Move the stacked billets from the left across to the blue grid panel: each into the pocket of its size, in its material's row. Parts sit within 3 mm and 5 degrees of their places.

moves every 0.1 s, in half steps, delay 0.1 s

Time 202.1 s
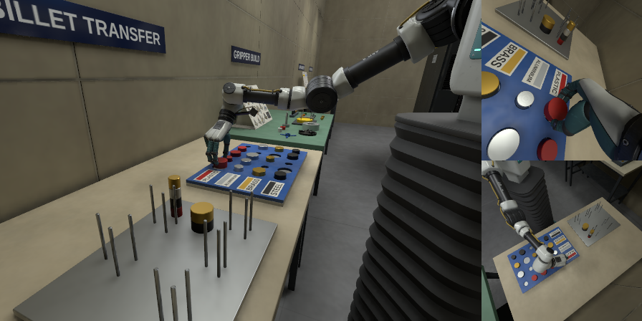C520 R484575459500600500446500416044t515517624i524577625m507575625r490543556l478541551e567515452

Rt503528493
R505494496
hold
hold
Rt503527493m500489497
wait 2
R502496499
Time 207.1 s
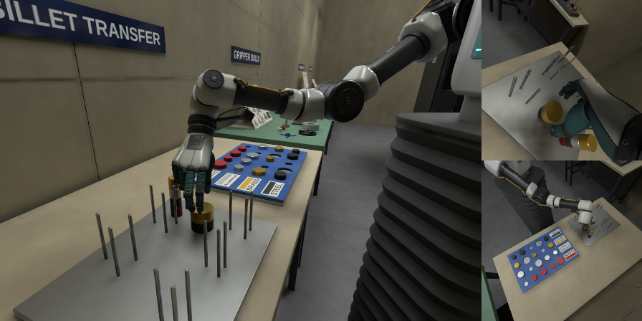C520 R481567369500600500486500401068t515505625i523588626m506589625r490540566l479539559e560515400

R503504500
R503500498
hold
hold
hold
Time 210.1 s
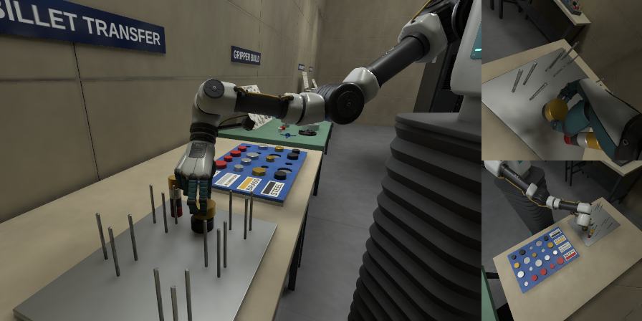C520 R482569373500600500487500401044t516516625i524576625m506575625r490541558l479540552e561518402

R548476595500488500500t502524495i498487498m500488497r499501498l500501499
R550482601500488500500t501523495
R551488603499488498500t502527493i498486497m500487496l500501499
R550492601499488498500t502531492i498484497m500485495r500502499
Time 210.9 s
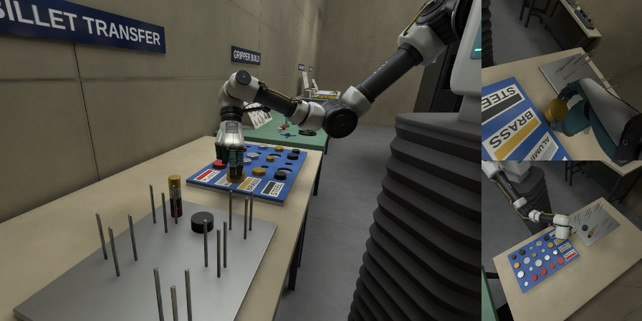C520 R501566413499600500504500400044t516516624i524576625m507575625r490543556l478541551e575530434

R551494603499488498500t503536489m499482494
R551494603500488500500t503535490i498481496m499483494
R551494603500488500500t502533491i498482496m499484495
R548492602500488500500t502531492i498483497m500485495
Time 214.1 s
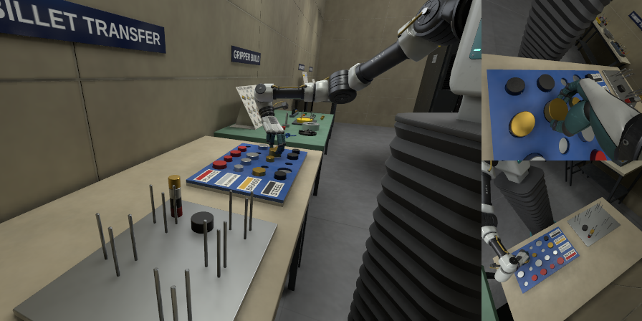C520 R540576496500600500538500407044t516516624i524575625m506574625r490543556l478541551e596510481

R503506498t502532491
R503504498
R503502498
Rt503531492i497484497m499485495
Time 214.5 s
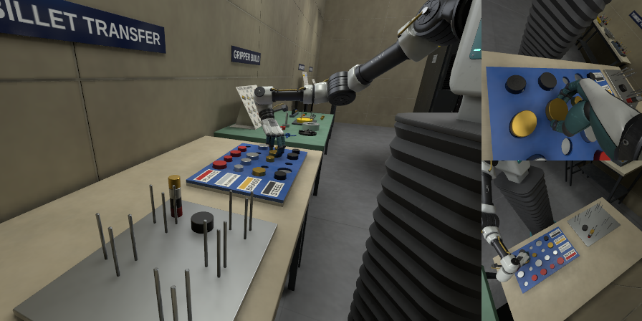C520 R540579496500600500538500407044t515516624i524575625m507574625r490543556l478541551e594511480

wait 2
R503496498t502522496i499488498m500490497
Rt500507499i500497499m500497499
Rt500499500i501501500m500501500
R502494496t500497500i500503500m500503500
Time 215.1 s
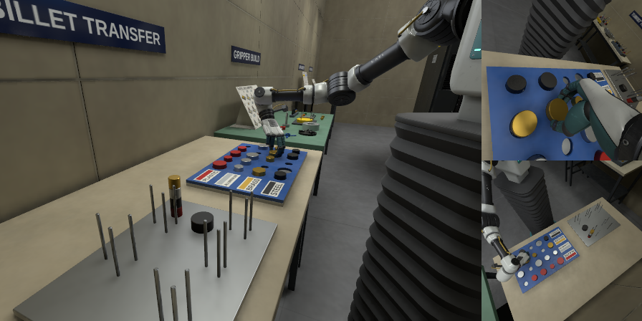C520 R540579496500600500538500407046t515515624i524576625m506575625r490543556l478541551e594511479

Rt500495500i500505500m501505500
R503490498t500488500i500514500m501515500r500499502l501498503
R502474496t500490500i500510500m501512500r500498506l500498505
R498456491t500495500m500507500r500498504l500499504
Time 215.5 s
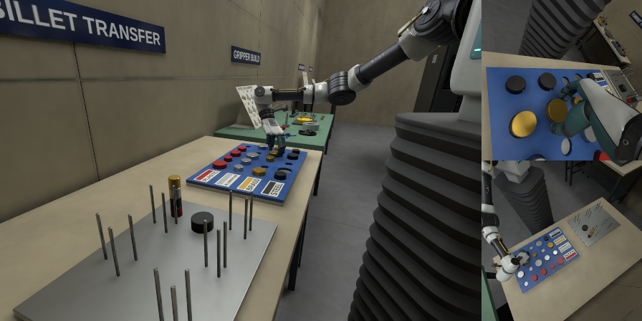C520 R540577496500600500537500407068t515505625i524588626m507588626r490542558l479540553e595511480

R487450464498502501500r500498506l500499506
R475454433500504503500t500502500r500499505
R464466406498506504500
R455474392498506504500
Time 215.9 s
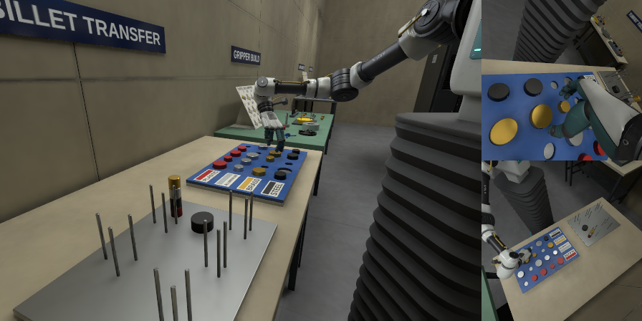C520 R535569485498600500535501407069t515505625i524588626m506588626r490540565l478539559e598509483

R453482389497506505500r500500501
R450484389498508504500r500500501
R450486389498508504500
R452486388498506504500
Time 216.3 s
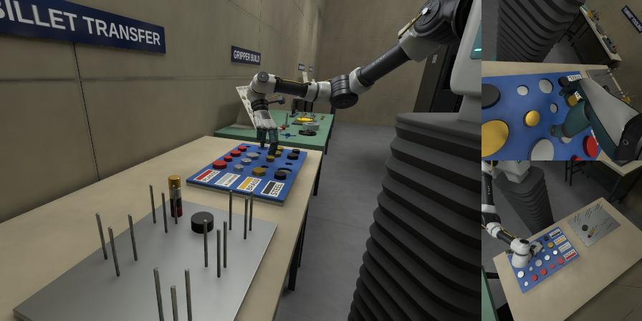C520 R525566464496600499531500405068t515505625i524588626m506588626r490540566l478539559e594516475

R453486389498506507500
R453484389498506507500
R453484389498506504500
R453486389498506504500
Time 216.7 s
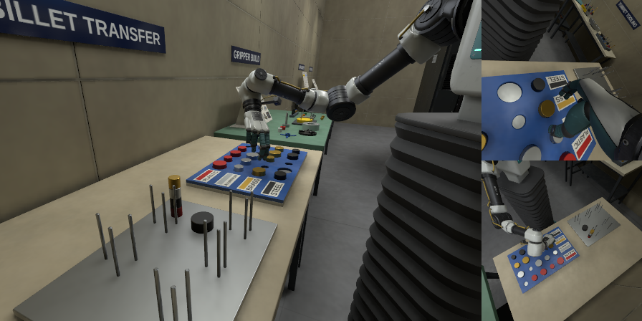C520 R516564445493600498527500404068t515505625i524588626m506588626r490540566l478539559e589523465

R453486389499508506500
R453486389499508506500
R453484389499506506500
R454486391499506506500
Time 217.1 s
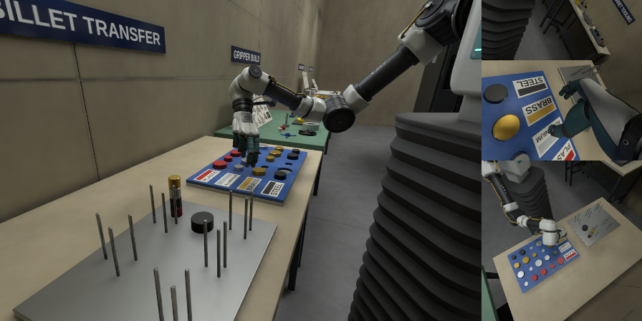C520 R506562423490599498523500403068t515505625i524588626m506588626r490540566l478539559e580529447

R454486388499506506500
R454486388499506506500
R453484389499506506500
R454484391499506506500
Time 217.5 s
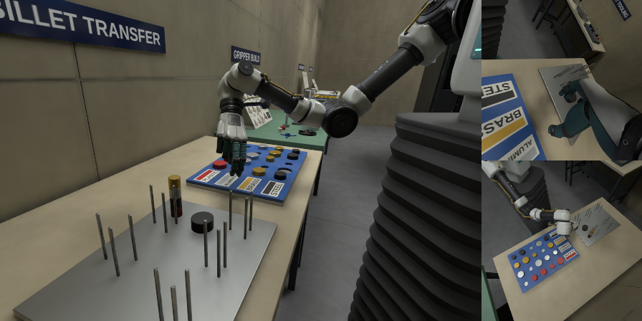C520 R495560398486599497518500402068t515505625i524588626m506588626r490540566l478539559e570528421

R458488396499506506500
R460496402499506506500
R462524410499506506500
R468552421499506506500
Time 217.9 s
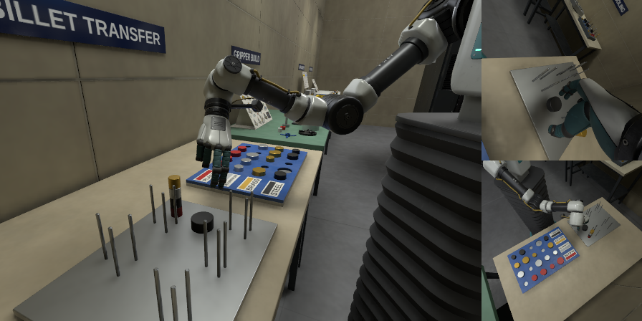C520 R486560379483599498514500401068t515505625i524588626m506588626r490540566l478539559e564522406

R476566437
R484560454
R490540475500502503500
R498524491
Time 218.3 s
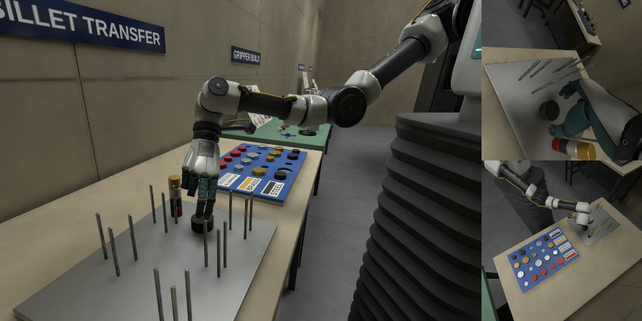C520 R481572369482598498513500401068t515505625i524588626m506588626r490540566l478539559e562517400

R502510499
R503506500
hold
hold
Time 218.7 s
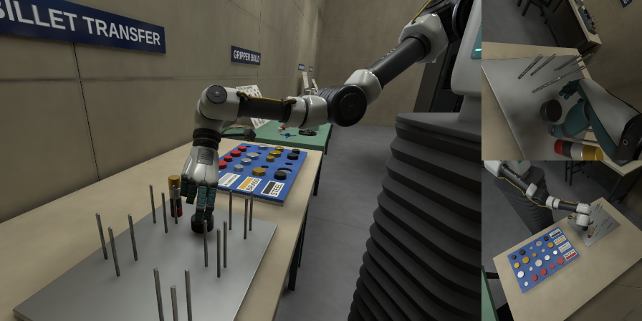C520 R481574369482598498512500401068t515505625i524588626m506588626r490540566l478539559e562517400

hold
R503512500t500505500i500495500m500494500
R504526502t500511500i500489500m500488500
R504528502t500511500i500489500m500488500
R503516500t500510500i500489500m500488500
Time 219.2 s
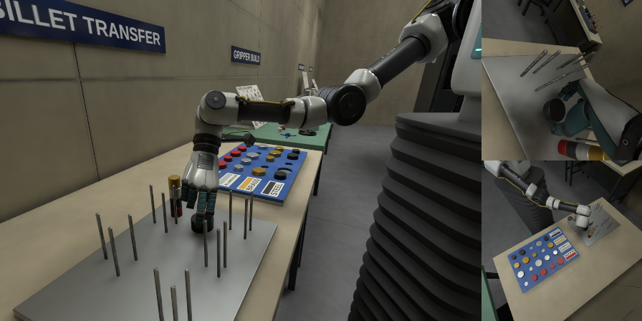C520 R481578370482598498512500401051t515514625i524579626m506579626r490540566l478539559e561517400

R502506499t500509500i500495500m500500499
Rt500506499m500496498
Rt501525495i499489498m500488496r500500498l501501498
Rt503540487i498479495m499478493r500500497
Rt504543484i497477494m499477492l501501497
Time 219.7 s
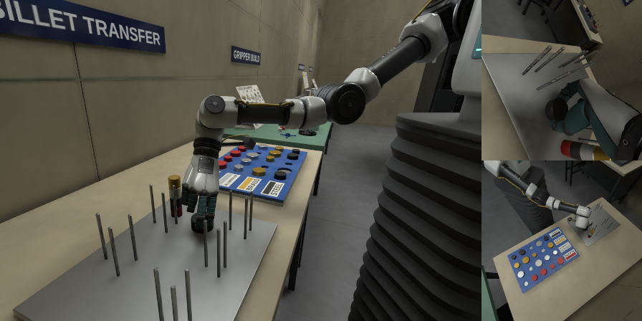C520 R481579370481598498512500401045t515517625i524577626m506577625r490540565l479539558e561516400

Rt504545482i497474493m499474491r500500497
Rr500500497l500500498
R502494499t504544483l500500498
R503476500t504541485i498476494m500476493r500500497l500500498
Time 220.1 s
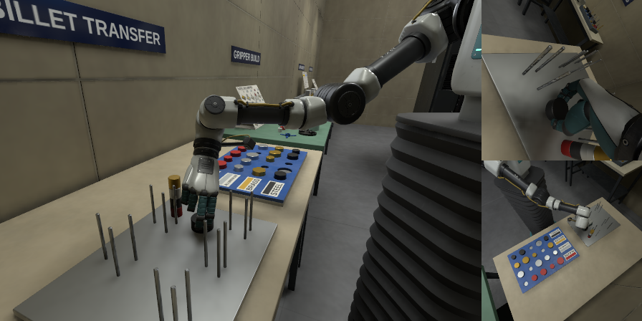C520 R481579370482598498512500401043t516518624i524576625m506576625r490540561l479540555e561516400

R507450505t503537488i498478495m500478494l500501498
R517416518t502533490i498482496m500482495r500501497l500501498
R529396530500502503500t501528493i498485497m499484496l500501498
R535390541t501524494i498487497m499486496r500501498l500501498
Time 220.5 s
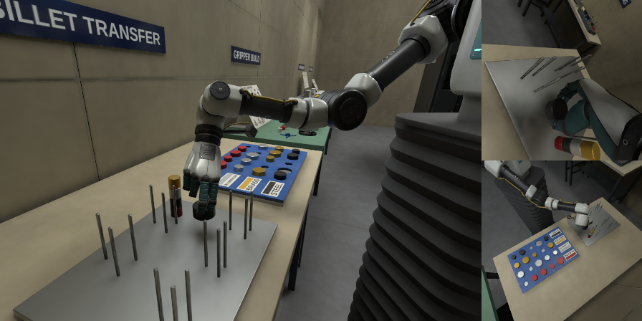C520 R483567373481598498512500401044t516517625i524576626m506576626r490541558l478541553e565522402

R538400544500502500500t501521496i498488498m500487497
R542434553t500520496i498489498m500488497r500501499
R550468565t501525495i498487498m500486496
R559498581500498497500t502530492i498486497m500485495r499501499
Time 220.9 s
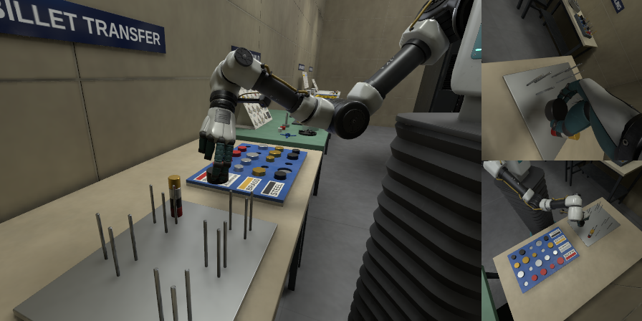C520 R492554384480598498510500401045t516516625i524575626m506575626r490542557l478542551e570528410

R567506590499494498500t502536490i498483496m500482494r499501499
R573512595500490500500t502537489i498482496
R573512595500488500500t503539487i498481495m499481493
R573514595502486499500t503538488
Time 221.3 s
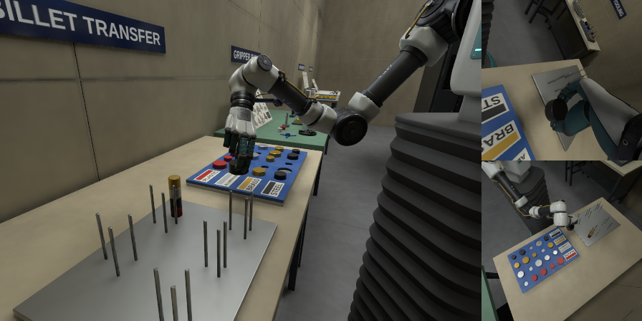C520 R505556402480598497516500401044t516516624i524575626m506575626r490542556l478542551e581536429

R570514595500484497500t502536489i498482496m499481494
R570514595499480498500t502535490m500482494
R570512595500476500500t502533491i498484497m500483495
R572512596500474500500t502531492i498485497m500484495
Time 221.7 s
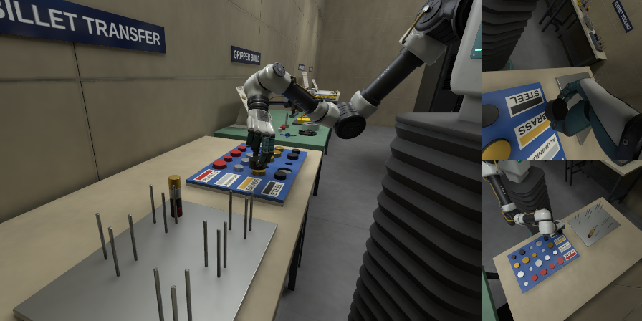C520 R519560421481598495529500404044t516516625i524575626m506575626r490542556l478542551e593533455

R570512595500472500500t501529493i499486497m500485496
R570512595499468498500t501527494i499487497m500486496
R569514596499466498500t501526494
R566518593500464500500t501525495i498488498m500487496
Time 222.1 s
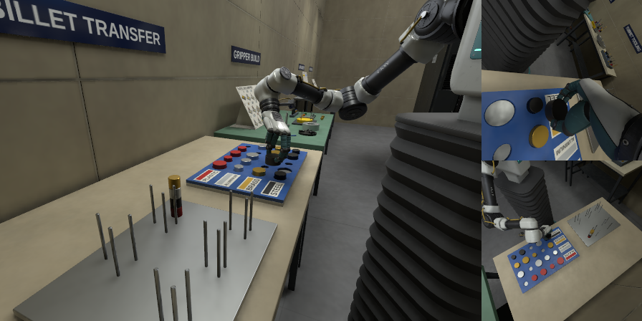C520 R533564440483598490548500412044t516516625i524574625m506576626r490542556l478542551e604520477

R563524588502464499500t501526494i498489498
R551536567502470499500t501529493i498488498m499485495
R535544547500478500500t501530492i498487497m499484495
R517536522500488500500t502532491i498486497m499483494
